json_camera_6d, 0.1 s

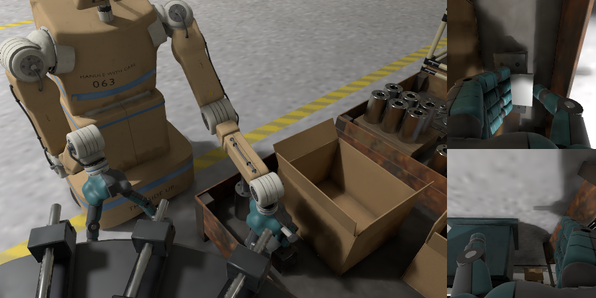R -281 222 955, 28 91 31, 80 -40 45, 156, tips 0 -96 181, 43 93 184, 14 93 184, -14 93 184, -43 93 184. L 143 288 1090, 11 69 72, -79 50 -36, 45, tips 0 37 180, 43 -34 184, 14 -34 184, -14 -34 184, -43 -34 184. Camera 1167, 0 -75 -66
{"right": {"position": [-0.281, 0.222, 0.955], "rotation": [-0.534, -0.117, 0.837, 0.798, -0.398, 0.453], "gripper": 0.156, "thumb": [0.000, -0.096, 0.181], "index": [0.043, 0.093, 0.184], "middle": [0.014, 0.093, 0.184], "ring": [-0.014, 0.093, 0.184], "little": [-0.043, 0.093, 0.184]}, "left": {"position": [0.143, 0.288, 1.090], "rotation": [0.601, 0.528, -0.600, -0.792, 0.495, -0.357], "gripper": 0.045, "thumb": [0.000, 0.037, 0.180], "index": [0.043, -0.034, 0.184], "middle": [0.014, -0.034, 0.184], "ring": [-0.014, -0.034, 0.184], "little": [-0.043, -0.034, 0.184]}}

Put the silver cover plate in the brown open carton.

{"right": {"position": [-0.280, 0.222, 0.955], "rotation": [-0.534, -0.117, 0.837, 0.798, -0.398, 0.453], "gripper": 0.156, "thumb": [0.000, -0.096, 0.181], "index": [0.043, 0.093, 0.184], "middle": [0.014, 0.093, 0.184], "ring": [-0.014, 0.093, 0.184], "little": [-0.043, 0.093, 0.184]}, "left": {"position": [0.141, 0.290, 1.089], "rotation": [0.601, 0.527, -0.600, -0.792, 0.493, -0.361], "gripper": 0.031, "thumb": [0.000, 0.025, 0.177], "index": [0.043, -0.027, 0.182], "middle": [0.014, -0.027, 0.182], "ring": [-0.014, -0.027, 0.182], "little": [-0.043, -0.027, 0.182]}}
